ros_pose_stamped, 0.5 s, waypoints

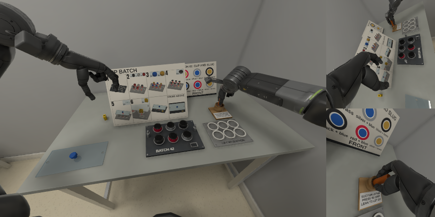R 727 -124 74, 5 -5 -100, 99 -10 5, 18, tips 16 28 125, 24 61 126, 7 62 126, -10 43 56, -22 42 51. L 408 331 266, 0 -1 -100, -85 52 0, 64, tips 15 -8 125, 24 -85 126, 6 -89 125, -10 -40 66, -21 -39 60. Base. Camera 158 28 460, 72 25 -65, 29 -96 -4
right_pose: {position: {x: 0.7266, y: -0.1243, z: 0.0740}, orientation: {x: 0.742, y: 0.669, z: 0.001, w: 0.036}}
right_gripper: {position: 0.0185}
right_thumb: {thumb_x: 0.0155, thumb_y: 0.0282, thumb_z: 0.1245}
right_index: {index_x: 0.0236, index_y: 0.0612, index_z: 0.1256}
right_middle: {middle_x: 0.0066, middle_y: 0.0622, middle_z: 0.1258}
right_ring: {ring_x: -0.0105, ring_y: 0.0426, ring_z: 0.0557}
right_little: {little_x: -0.0220, little_y: 0.0419, little_z: 0.0511}
left_pose: {position: {x: 0.4076, y: 0.3310, z: 0.2658}, orientation: {x: 0.488, y: -0.873, z: 0.003, w: 0.002}}
left_gripper: {position: 0.0642}
left_thumb: {thumb_x: 0.0149, thumb_y: -0.0076, thumb_z: 0.1246}
left_index: {index_x: 0.0239, index_y: -0.0850, index_z: 0.1255}
left_middle: {middle_x: 0.0062, middle_y: -0.0887, middle_z: 0.1253}
left_ring: {ring_x: -0.0098, ring_y: -0.0403, ring_z: 0.0659}
left_little: {little_x: -0.0211, little_y: -0.0389, little_z: 0.0597}
base: {forward: 0.0000, left: 0.0000, turn_left: 0.000}

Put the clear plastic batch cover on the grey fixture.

right_pose: {position: {x: 0.7245, y: -0.1249, z: 0.1177}, orientation: {x: 0.740, y: 0.672, z: 0.001, w: 0.036}}
right_gripper: {position: 0.0465}
right_thumb: {thumb_x: 0.0154, thumb_y: 0.0159, thumb_z: 0.1245}
right_index: {index_x: 0.0238, index_y: 0.0773, index_z: 0.1256}
right_middle: {middle_x: 0.0066, middle_y: 0.0775, middle_z: 0.1258}
right_ring: {ring_x: -0.0103, ring_y: 0.0408, ring_z: 0.0612}
right_little: {little_x: -0.0210, little_y: 0.0397, little_z: 0.0579}
left_pose: {position: {x: 0.3395, y: 0.3964, z: 0.1881}, orientation: {x: 0.546, y: -0.838, z: 0.001, w: 0.001}}
left_gripper: {position: 0.0463}
left_thumb: {thumb_x: 0.0149, thumb_y: -0.0159, thumb_z: 0.1246}
left_index: {index_x: 0.0239, index_y: -0.0772, index_z: 0.1256}
left_middle: {middle_x: 0.0061, middle_y: -0.0769, middle_z: 0.1253}
left_ring: {ring_x: -0.0098, ring_y: -0.0404, ring_z: 0.0657}
left_little: {little_x: -0.0209, little_y: -0.0388, little_z: 0.0597}
base: {forward: 0.0001, left: 0.0000, turn_left: 0.000}
